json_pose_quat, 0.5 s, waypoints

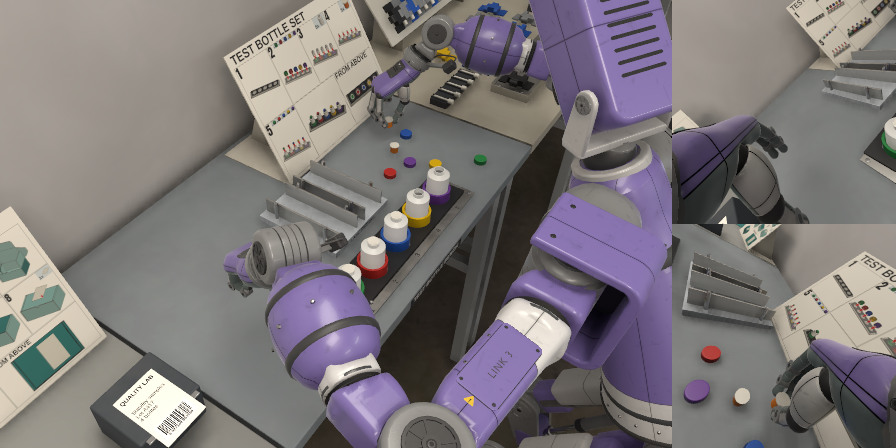R 609 -274 61, 1 0 -100, 64 76 0, 11, tips 15 33 124, 24 58 126, 6 59 125, -10 41 61. L 451 346 152, 0 0 -100, -96 27 0, 80, tips 15 1 124, 24 -94 126, 6 -94 125, -10 -40 66. Base. Camera -17 792 922, 42 -58 -70, -81 -58 -1
{"right": {"position": [0.609, -0.274, 0.061], "rotation": [0.004, 0.343, 0.939, 0.000], "gripper": 0.011, "thumb": [0.015, 0.033, 0.124], "index": [0.024, 0.058, 0.126], "middle": [0.006, 0.059, 0.125], "ring": [-0.010, 0.041, 0.061]}, "left": {"position": [0.451, 0.346, 0.152], "rotation": [0.001, -0.605, 0.796, 0.002], "gripper": 0.080, "thumb": [0.015, 0.001, 0.124], "index": [0.024, -0.094, 0.126], "middle": [0.006, -0.094, 0.125], "ring": [-0.010, -0.040, 0.066]}, "base": [0.000, 0.000, 0.000]}

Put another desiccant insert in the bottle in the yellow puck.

{"right": {"position": [0.523, -0.186, 0.101], "rotation": [0.001, 0.343, 0.939, -0.001], "gripper": 0.000, "thumb": [0.016, 0.041, 0.122], "index": [0.024, 0.055, 0.125], "middle": [0.006, 0.056, 0.124], "ring": [-0.010, 0.042, 0.057]}, "left": {"position": [0.450, 0.346, 0.152], "gripper": 0.079, "thumb": [0.015, 0.000, 0.124], "index": [0.024, -0.093, 0.126]}}
